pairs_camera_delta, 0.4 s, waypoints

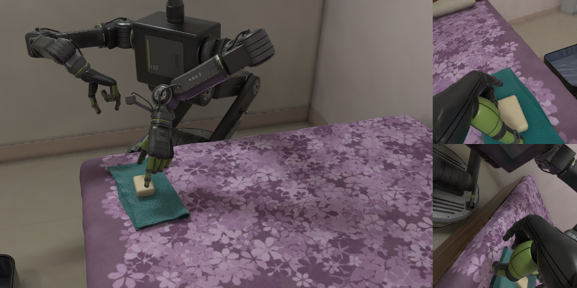R -348 -115 1511, 12 96 26, 92 -21 34, 27, tips 15 18 124, 15 76 125, 6 43 74, -10 40 66, -21 39 59. L -206 80 1339, -41 84 37, -31 -51 81, 70, tips 15 11 123, 16 -104 124, 6 -43 74, -10 -40 66, -21 -39 60. Camera 861, 1 -84 -54

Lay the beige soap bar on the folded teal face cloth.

R: position x=+0 y=+0 z=+0 grip=+1 thumb thumb_x=+0 thumb_y=+0 thumb_z=+0 index index_x=+0 index_y=+0 index_z=+0 middle middle_x=+0 middle_y=+0 middle_z=+0 ring ring_x=+0 ring_y=+0 ring_z=+0 little little_x=+0 little_y=+0 little_z=+0 | L: position x=+14 y=-75 z=-19 rotation rx=+0.1 ry=+0.1 rz=-0.1 grip=+1 thumb thumb_x=+0 thumb_y=+1 thumb_z=+0 index index_x=+0 index_y=+0 index_z=+0 middle middle_x=+0 middle_y=-1 middle_z=+0 ring ring_x=+0 ring_y=+0 ring_z=+0 little little_x=+0 little_y=+0 little_z=+0
